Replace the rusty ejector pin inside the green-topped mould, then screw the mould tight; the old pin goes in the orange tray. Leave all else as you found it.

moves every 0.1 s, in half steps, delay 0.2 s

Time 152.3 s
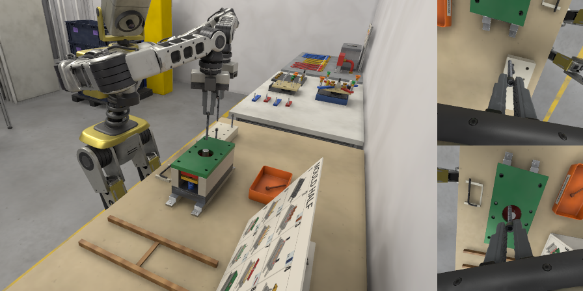C529 R496586451499600500599501513011e441546409 L503586491500600501408499540011e509527564

R505506424498408501500 L479506439
R503508436498410501500 L484510447500498500500
R503512445500408500500 L487514457
R503514450499410498500 L488516463
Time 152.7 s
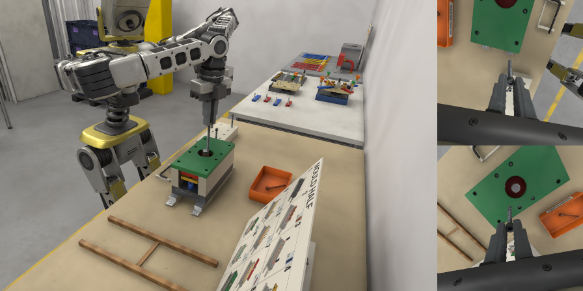C529 R497587433499600500568500573011e435548403 L499587476500600501408499540011e507526549

R503514461500426500500 L491512473
R503510473500448500500 L495506482499498498500
R502504487500472500500 L498504492
hold
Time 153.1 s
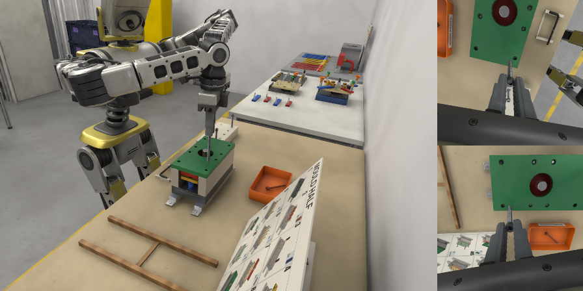C529 R498590424500600500516500599011e432552400 L497590469500600501408499539011e506527541

hold
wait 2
L498500501
R498502497 L495502503
R496504493 L493504504
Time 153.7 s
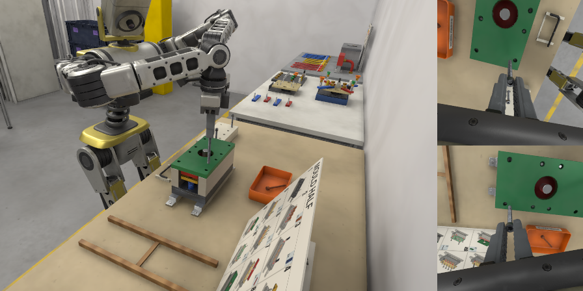C529 R498590423500600500508500600011e432552400 L497590469500600500408500538011e506527540

R495506491 L493506504499500503500
R495508491 L491506505
R498508492 L491506505
R498508492 L491506505
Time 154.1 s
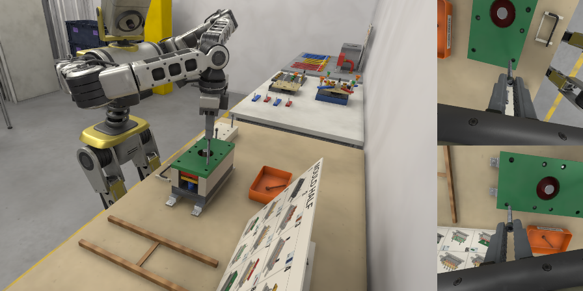C529 R498591422500600500508500600011e431553400 L495591469500600500408500538011e506527540

R497508495 L495508503
R499510498 L498510501
R500510500 L500512500
R500512500 L500512500
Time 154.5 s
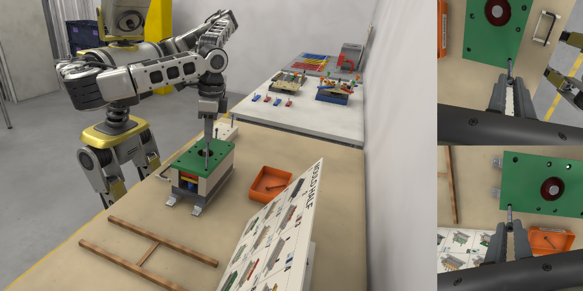C529 R497593420500600500509500600011e430554399 L494592470499600500408499538011e506527541

R500512500 L500512500
R500510500 L500510500
R500510500 L500510500
R500512500 L500510500
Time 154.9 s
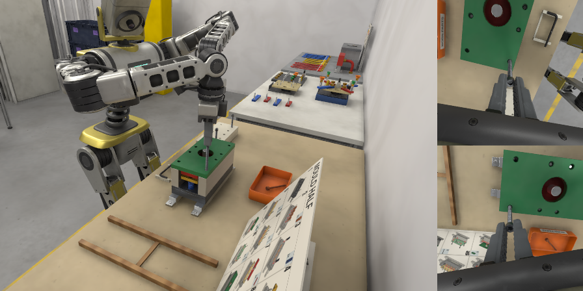C529 R497595420500600500508500600011e430555398 L494595470499600500408499538011e507528540

R500512500 L500512500
R500510500 L500512500
R500510500 L500510500
R500510500 L500510500
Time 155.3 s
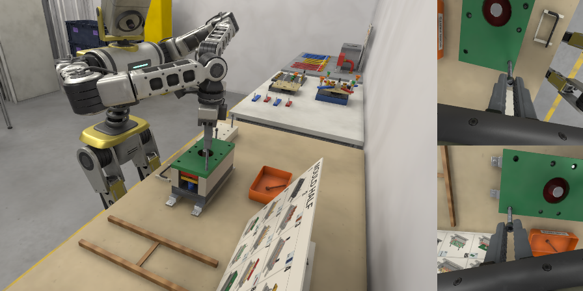C529 R497597420500600500509500600011e430556398 L494597470499600500408499538011e507529540

R500508500 L500508500
hold
hold
R498500501 L500502500
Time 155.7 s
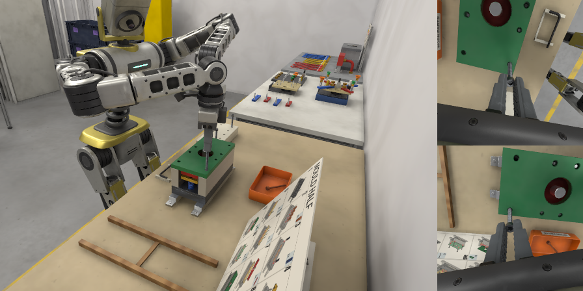C529 R497600420500600500509500600011e430557398 L494600470499600500408499538011e508530540

R498510501 L500512500
R500524500 L500524500
R500540500 L500538500e502508492
R500550500 L500550500e497504488
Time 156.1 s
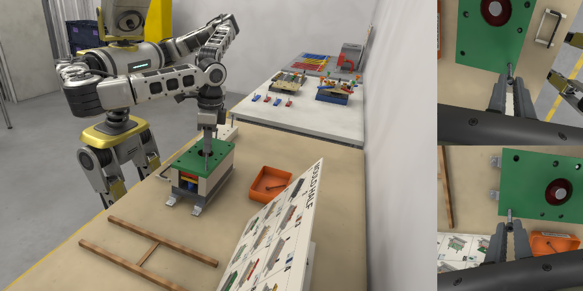C529 R497601420500600500509500600011e429558398 L494601470499600500408499538011e508531539

R500550500 L500550500e496504486
R500544500 L500544500e496504486
R500534500 L500534500e497502488
R500524500 L500524500e498502492
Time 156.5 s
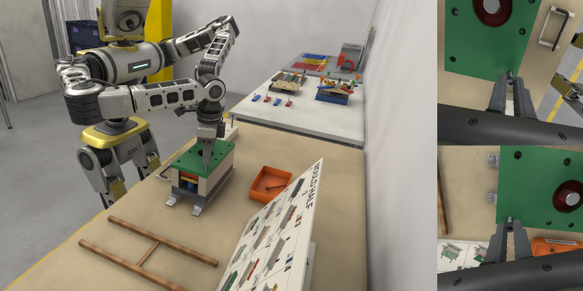C529 R497611420500600500509500600011e429562397 L494611470499600500408499538011e508532537

hold
L500502500
hold
hold
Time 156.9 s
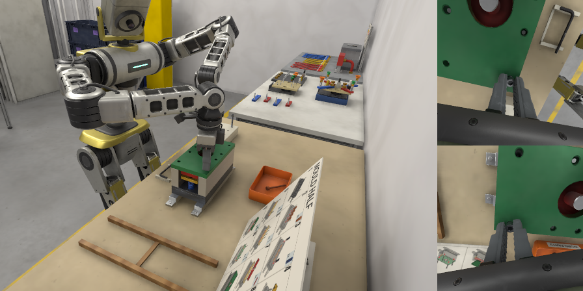C529 R497615420500600500509500600011e429564397 L494615470499600500408499538011e507532535

R500502500501548502500 L500502500500550500500
R500502500501598502500e502496499 L500502500500600500500
R500502500500620500500 L500502500500620500500
R500502500500622500500 L500504500498622501500
R500502500500620500500 L500504500498622501500
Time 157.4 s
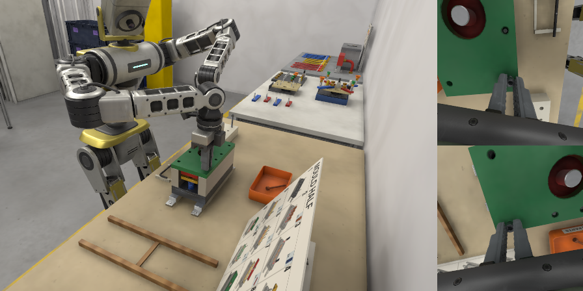C529 R497615420500600501552500585011e429564397 L494615470499600500434499575011e509535536

R500502500500620500500 L500504500497622499500
R500502500500620500500 L500504500499622498500
R500502500500620500500e499496498 L500502500500622500500
R500502500500622500500 L500502500500622500500
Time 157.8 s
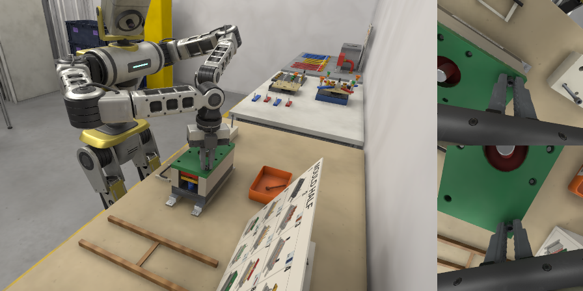C529 R497615420500600500599500513011e429564397 L494615470500600500518500598011e511540537

R500502500500622500500 L500502500500622500500
R502502499500620500500 L501502502500622500500
R502502499500620500500 L501502502500622500500e505516504
R502502499500622500500e499498498 L501502502500622500500
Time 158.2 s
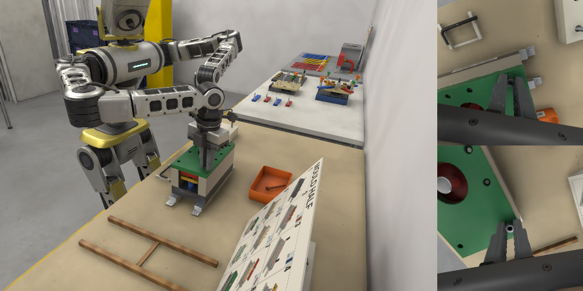C529 R497615420500600500572500430011e428564397 L494615470500600500588500547011e513544538

R502502499500622500500 L501502502500620500500
R502502499500620500500 L501502502500620500500
R502502499500620500500 L501502502500620500500
R502502499500622500500 L501502502500620500500
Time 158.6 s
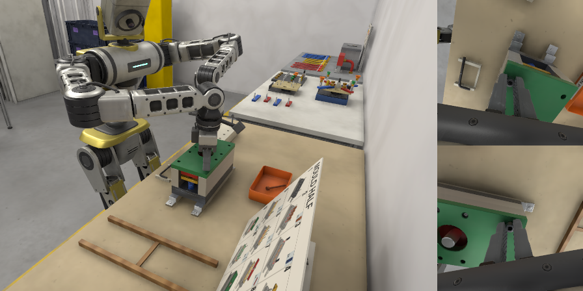C529 R497615420500600500491500400011e429563397 L494615470500600500592500460011e514548538

R502502499500622500500 L501502502500622500500
R502502499500620500500e500496500 L501502502500622500500e501506502
R502502499500620500500 L501502502500620500500
R502502499498622501500 L501502502500620500500
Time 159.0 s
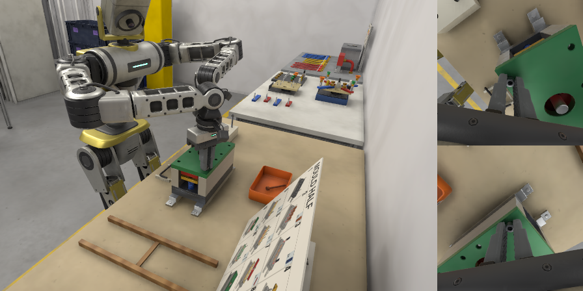C529 R497615420500600500416500445011e429564397 L494616470499600500526500403011e515551539

R500502500498622501500 L501502502500620500500
R500502500500620500500 L501502502500620500500
R500504500500612500514 L500504500500614500515
R500504500500572500509 L500504500500572500509
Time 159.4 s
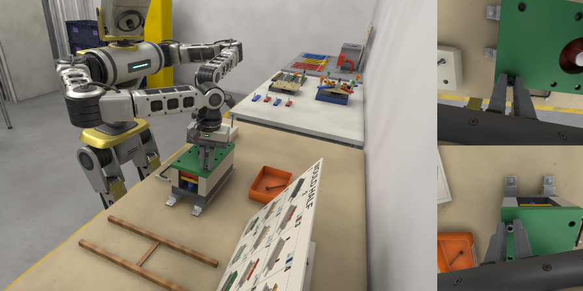C529 R497615420499600500405500531011e429563397 L494616470499600500441500419011e515553539

L500502500500526500500
R502498499500504500500
R500498500500492500500 L500498500499492498500
R500498500500450500500 L502500499500450500500e498488501
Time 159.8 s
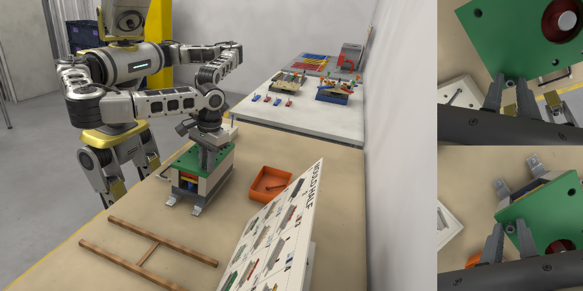C529 R497616420499600500427499568020e429564397 L494616470499600500413500451020e515555539

R500500500500404500500 L502500499500406500500
R500500500500384500500e497494499 L500500500500386500500
R500500500500380500500 L498500501500382500500
R500500500500380500500 L500500500500382500500
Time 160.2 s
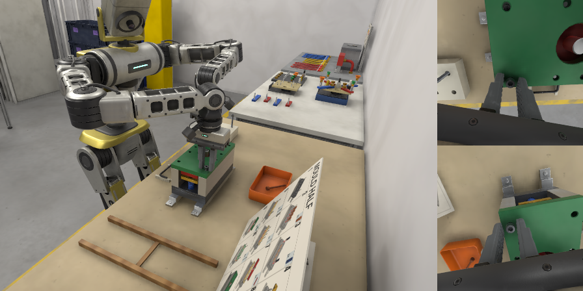C529 R497616420499600500404499527020e429564397 L494616470500600500444500417020e515553539

R500502500500378500500 L500500500500382500500
R500500500500378500500 L500500500500382500500
R500500500500380500500 L500500500500382500500
R500500500500380500500 L500500500500380500500e497486499
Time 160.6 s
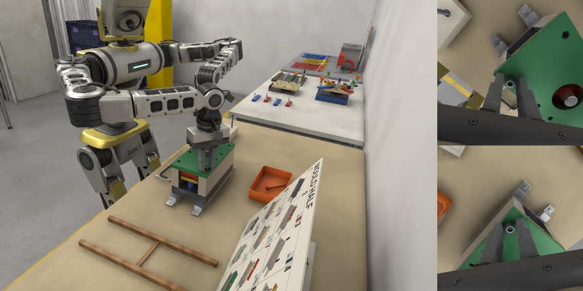C529 R497616420500600499419499442020e429564397 L494616470500600500527500404020e515551539

R502500499500380500500 L500500500500380500500
R502500499500380500500 L500500500500382500500
R500500500500378500500 L499500498500382500500e495480499
R500500500500378500500 L500500500500382500500
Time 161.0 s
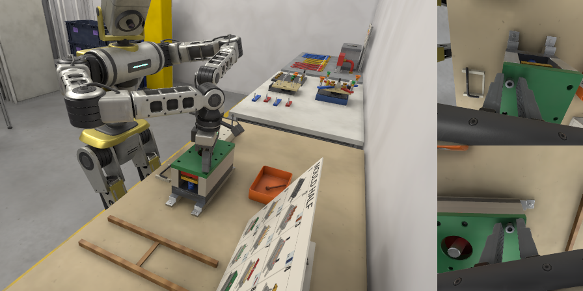C529 R497616420500600500494500400020e429564397 L494616470500600500592500460020e514549538

R500500500500380500500 L500500500500382500500
R500500500500380500500 L500500500500382500500
R500500500500378500500e500494500 L500500500499382498500
R500500500500380500500 L500500500500380500500
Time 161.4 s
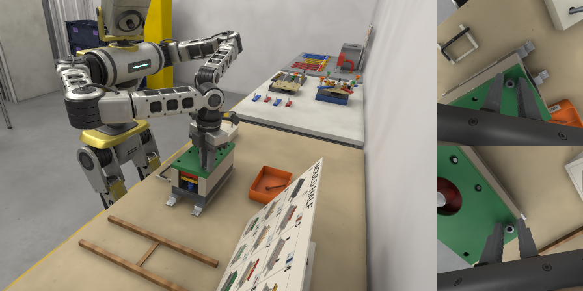C529 R497616420500600500574500433020e429564397 L494616470500600500589500545020e513545538

R500500500500380500500 L500500500500380500500
R500500500501380502500 L502500499500382500500
R500500500501378502500 L500500500500382500500e490476494
R499500503500378500500 L500500500500382500500
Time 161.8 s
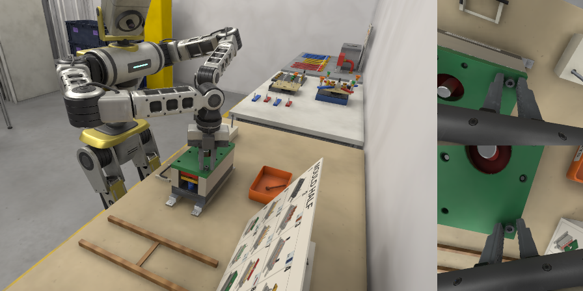C529 R497616420500600500599500516020e428564397 L494616470500600500522500598020e512542537

R498500501500380500500 L498500501500382500500
R500500500500380500500 L500500500500382500500
R502500499500388500480 L500500500500390500480
R500500500500428500500 L500500500500430500500
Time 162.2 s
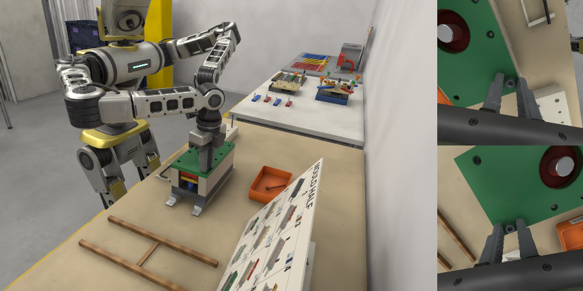C529 R497616420500600501549500587020e429564397 L494616470500600500439500579020e510537536

L500500500500474500500
R500500500500496500500
hold
hold
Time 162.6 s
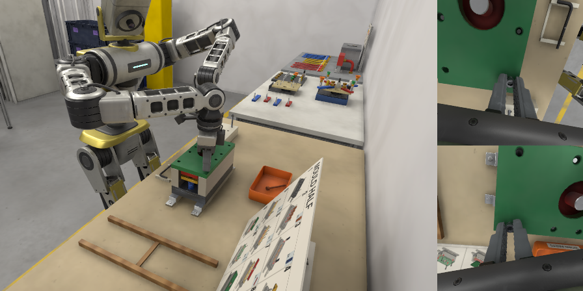C529 R497616420500600501508500600011e429564397 L494616470500600500412500547012e508534535

R500500500500550500500 L500500500500550500500
R500500500500600500500 L500500500500600500500
R500500500500620500500e499496498 L500500500500618500500
R500500500500620500500 L500500500500620500500
R500500500500620500500 L500500500500620500500
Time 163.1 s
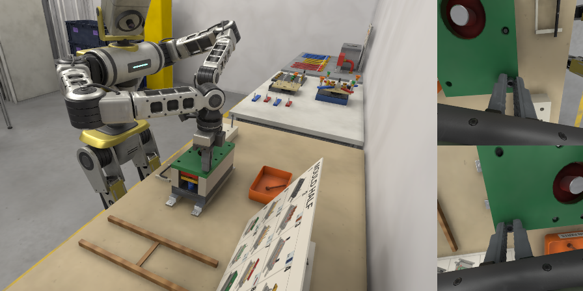C529 R497616420500600501543500590011e429564397 L494616470500600500434500575012e510537536

R500500500500620500500 L500500500500620500500
R500500500500620500500 L500500500500622500500e505512504
R501500502500622500500 L500500500500622500500
R501500502500622500500e499496498 L500500500500620500500
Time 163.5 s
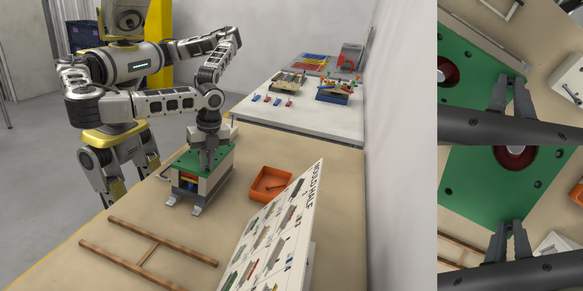C529 R497616420500600501597500524011e429564397 L494616470500600500517500599012e512542537

R501500502500620500500 L500500500500620500500
R501500502500620500500 L500500500500620500500
R503500501500620500500 L500500500500620500500
R503500501500620500500 L500500500500622500500
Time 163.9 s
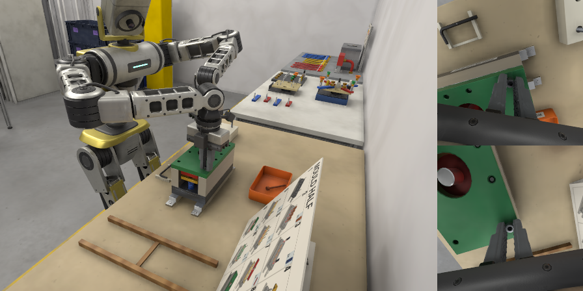C529 R497616420500600500579500439011e428564397 L494616470500600500588500548012e513545538

R503500501499622498500 L500500500500622500500
R502500499499622498500e499496498 L500500500500620500500
R502500499499620498500 L501500502500620500500
R502500499499620498500 L501500502500620500500
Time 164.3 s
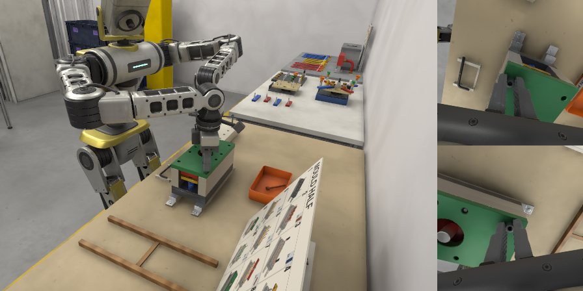C529 R497616420500600500502500400011e429564397 L494616470500600500592500461012e514549538

R502500499500622500500 L501500502500622500500e501506502
R502500499500622500500 L501500502500622500500
R502500499500622500500e502496499 L501500502500620500500
R502500499500620500500 L500500500500620500500
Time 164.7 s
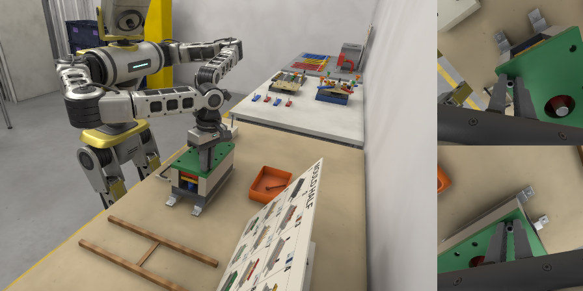C529 R497616420500600500423500436011e429564397 L494616470500600500528500404012e515551539

R501500497500620500500 L500500500500620500500
R501500497500622500500 L500500500500620500500
R501500497498614501515 L500500500500612500515
R499500498498572501509 L500500500500572500508
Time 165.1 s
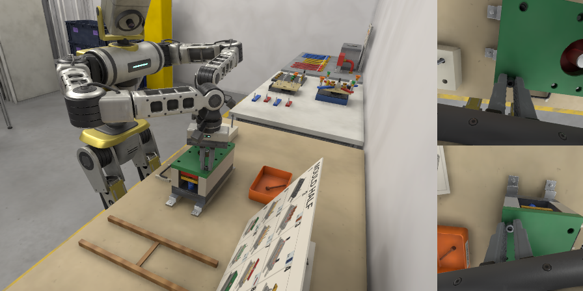C529 R497616420500600500402500520011e429564397 L494616470500600500443500418012e515554538

R500500500500526500500 L500500500500528500500
hold
R500500500500492500500 L500500500500490500500
R500500500500450500500 L500500500500450500500
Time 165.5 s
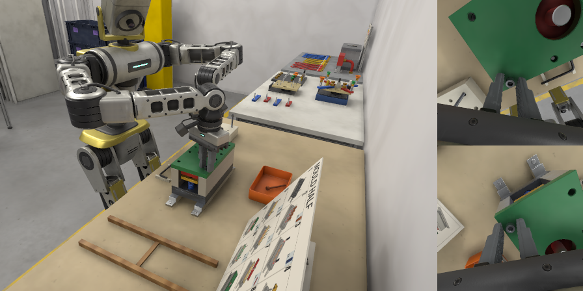C529 R497616420499600500427500568020e429564397 L494616470500600500408500460020e515555538

R500500500500404500500 L500500500500406500500e498486501
R500500500500382500500 L500500500500384500500
R500500500500380500500 L500500500500380500500
R500500500500380500500e499494498 L500500500500380500500
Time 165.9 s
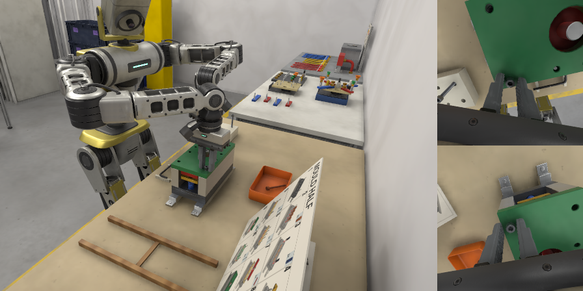C529 R497616420499600500407500538020e429564397 L494616470500600500428500431020e515554539

R500500500500380500500 L500500500500380500500
R500500500500378500500 L500500500500380500500
R500500500500378500500 L500500500500380500500
R500500500500380500500 L500500500500380500500e495486496
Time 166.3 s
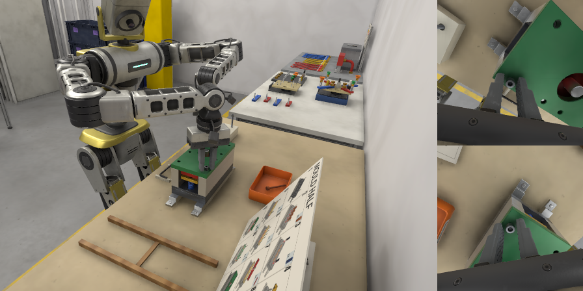C529 R497616420500600500412500452020e429564397 L494616470500600500509500400020e515552539

R500500500500380500500 L500500500500380500500
R500500500500380500500 L500500500500380500500
R500500500500380500500 L500498500500380500500
R500500500500378500500 L500500500500380500500e495478499
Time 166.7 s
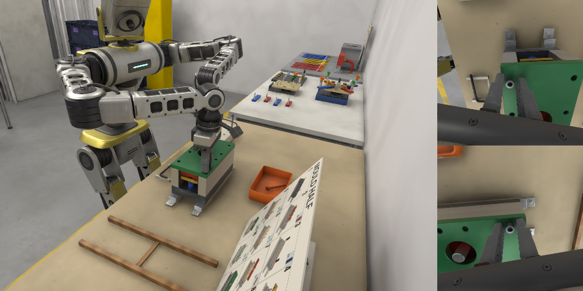C529 R497616420500600500483500401020e429564397 L494616470500600500583500444020e514549538

R500500500500378500500 L500500500500380500500
R500500500500380500500 L500500500500380500500
R500500500500380500500e500496500 L500500500500380500500
R500500500500380500500 L500500500500380500500
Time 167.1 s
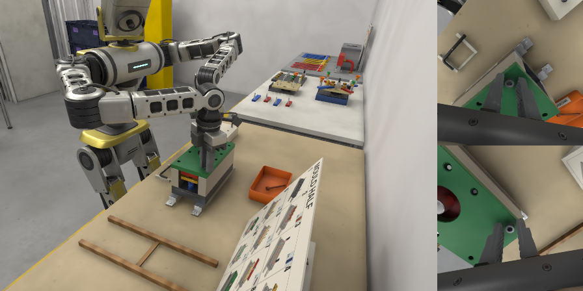C529 R497616420500600500567500425020e429564397 L494616470500600500596500529020e513546538

R500500500500378500500 L500500500500380500500
R500500500501378502500 L500500500500380500500
R500500500501380502500 L500500500500380500500
R500500500500380500500 L500500500500380500500e490476494
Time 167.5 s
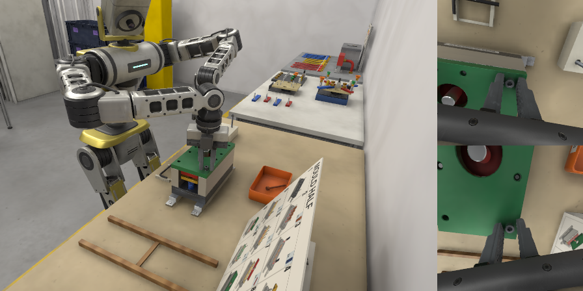C529 R497616420501600500600499505020e428564397 L494616470500600500537500593020e512543537

R500500500500380500500 L500500500500380500500
R500500500500378500500 L499498498500380500500
R500500500500386500480 L500500500501388502480
R500500500500428500500 L500500500500430500500
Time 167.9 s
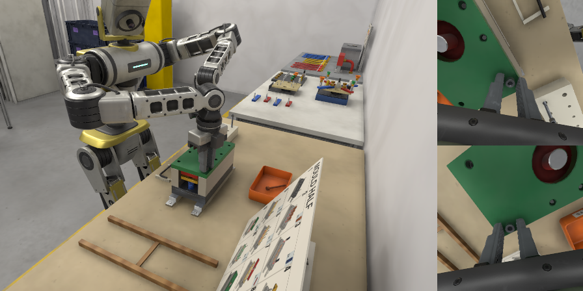C529 R497616420500600500559500581020e429564397 L494616470500600500451500587020e510538536

L500500500500474500500
hold
hold
hold
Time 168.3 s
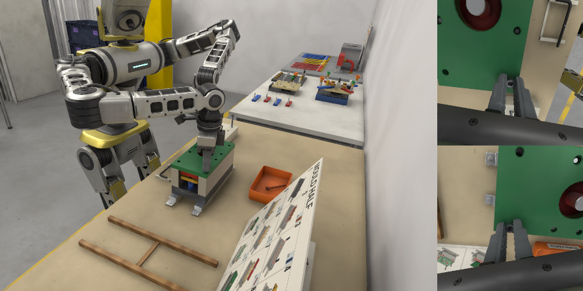C529 R497616420500600501508500600012e429564397 L494616470500600500413500550012e509535536

R500500500500550500500 L500500500500550500500
R500500500500600500500e499494498 L500500500500600500500
R500500500500618500500 L500500500500620500500
R500500500500620500500 L500500500500620500500
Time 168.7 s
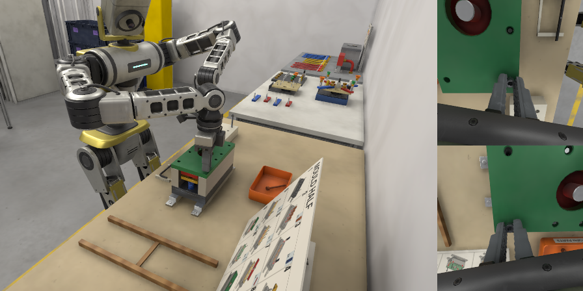C529 R497616420500600501533500595012e429564397 L494616470500600500428500570012e509536536

R500500500500620500500 L500500500500620500500
R500500500500620500500 L500500500500620500500
R500500500500622500500 L500500500500622500500e504512502
R500500500500622500500 L500500500500622500500
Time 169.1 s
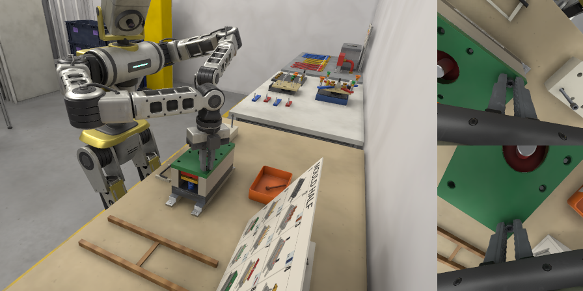C529 R497616420500600501594500535012e429564397 L494616470500600500509500600012e512541537

R501500502500620500500e499496498 L500500500500620500500
R501500502500620500500 L500500500500620500500
R501500502500620500500 L500500500500620500500
R502500499500622500500 L500500500500620500500
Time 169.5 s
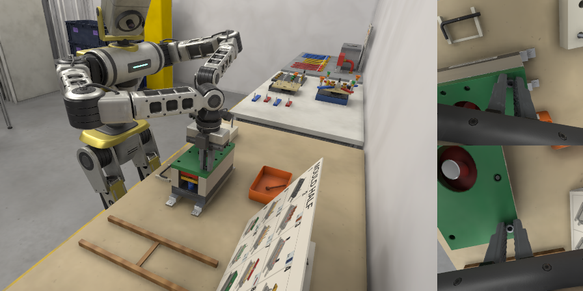C529 R497616420500600500586500448012e428564397 L494616470500600500583500555012e513544538

R502500499500622500500 L500500500500622500500
R502500499499620498500 L501500502500622500500
R502500499499620498500e499496498 L501500502500620500500
R502500499500622500500 L501500502500620500500
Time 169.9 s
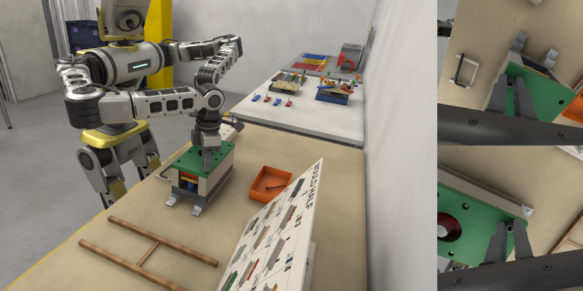C529 R497616420500600500513500401012e429564397 L494616470500600500595500469012e514549538

R502500499500622500500 L501500502500620500500
R502500499500622500500 L501500502500620500500e501504502
R502500499499620498500 L501500502500622500500
R502500499499620498500 L501500502500622500500
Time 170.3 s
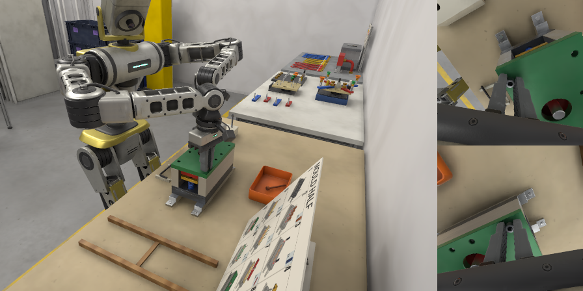C529 R497616420500600500431500428012e429564397 L494616470500600500536500407012e515552538

R502500499500622500500e502496499 L501500502500620500500
R502500499500622500500 L500500500500620500500
R501500497500620500500 L500500500500620500500
R499500498500612500515 L500500500500612500514
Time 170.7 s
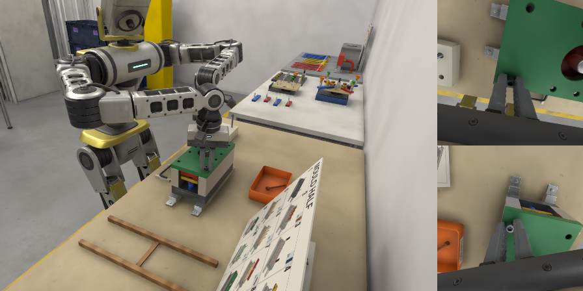C529 R497616420500600500400500509012e429564397 L494617470500600500449500414012e515553539

R499500498500572500508 L500500500500572500508
hold
R500500500500504500500 L500500500500504500500
R501500502500492500500 L500500500500492500500
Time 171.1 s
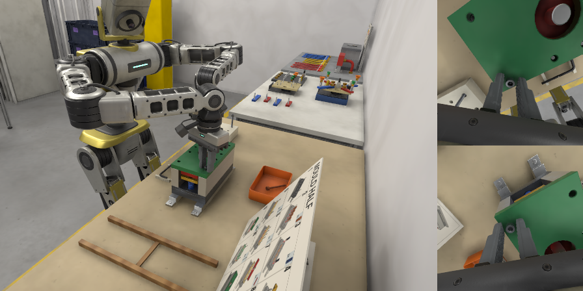C529 R497616420500600500426500568020e429564397 L494617470500600500407500462020e515555539

R501500502500450500500 L500500500500450500500
R500500500500406500500 L500500500500406500500e498486501
R500500500500384500500 L500500500500384500500
R500500500500380500500 L500500500500380500500
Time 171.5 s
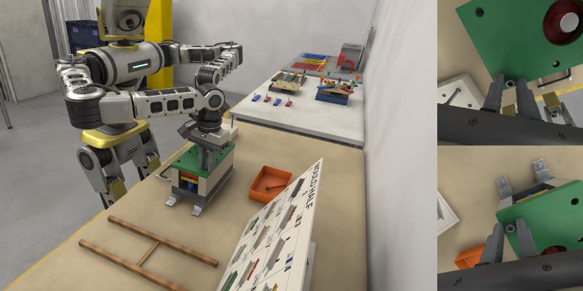C529 R497616420500600500412500548020e429564397 L494617470500600500419500441020e515555539

R500500500498378501500e499496498 L500500500500378500500
R500502500498378501500 L500500500500378500500
R500500500500378500500 L500500500500380500500
R500500500500380500500 L500500500500380500500
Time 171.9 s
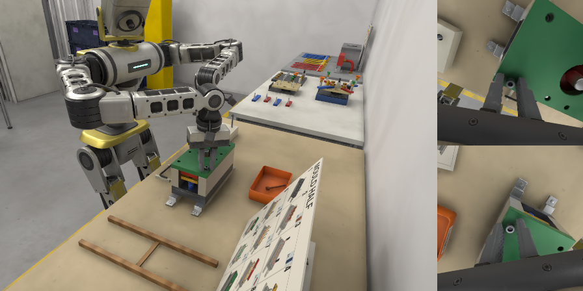C529 R497616420500600499408499462020e429564397 L494617470500600500495500400020e515553539

R500500500500380500500 L500500500500380500500e496484498
R500500500500380500500 L500500500500380500500
R500500500500380500500 L500500500500380500500
R502500499500378500500 L499500498500378500500
